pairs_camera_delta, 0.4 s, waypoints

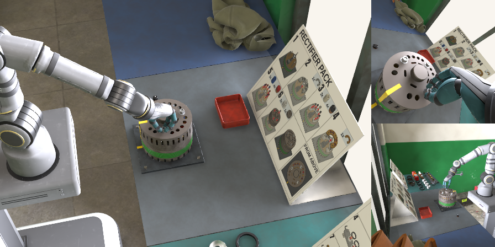R -62 12 1489, 2 65 76, 91 -32 25, 4, tips 13 31 104, 21 50 105, 5 46 104. Base. Camera 1279, -2 -65 -76

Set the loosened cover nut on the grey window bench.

position x=+1 y=-2 z=+0 rotation rx=-0.4 ry=-19.1 rz=-22.7 grip=-4 thumb thumb_x=+0 thumb_y=+13 thumb_z=-4 index index_x=-2 index_y=-6 index_z=-2 middle middle_x=+0 middle_y=-3 middle_z=-2
